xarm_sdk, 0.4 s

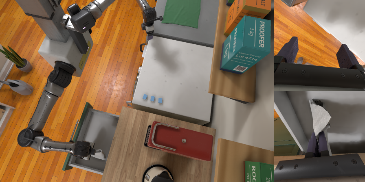R 315 -598 909, 0 -6 -100, -1 100 -6, 3. L 470 297 971, 0 0 -100, 50 -87 0, 94. Base. Camera 598 -535 2036, -8 32 -94, 97 24 0
right.set_servo_cartesian([314.6, -598.4, 909.3, -176.4, 0.2, -179.5])
right.set_gripper_position(31)
left.set_servo_cartesian([470.0, 297.0, 971.0, 179.9, 0.1, 29.8])
left.set_gripper_position(848)
base.move(0.0, 0.0, 0.0)

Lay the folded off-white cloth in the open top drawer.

right.set_servo_cartesian([314.0, -539.6, 878.0, -169.3, 0.0, -179.5])
right.set_gripper_position(2)
left.set_servo_cartesian([470.0, 297.0, 971.4, 179.8, 0.0, 29.8])
base.move(0.1, 0.1, 0.0)
